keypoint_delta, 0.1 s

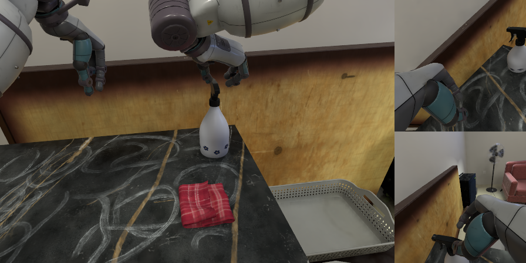R 52 205 637, -7 79 61, 99 0 12, 32, tips 22 33 153, 30 85 154, 6 85 154. L -269 202 590, -2 99 -14, -12 -14 -98, 11, tips 21 -36 153, 23 -80 155, 8 -55 93. Camera 1228, -1 50 86, 100 3 0

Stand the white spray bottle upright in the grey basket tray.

R496520517503500500494500499t500505499i500497499m500497499 L500500500500501505499500496t500500500i500500500m500500500
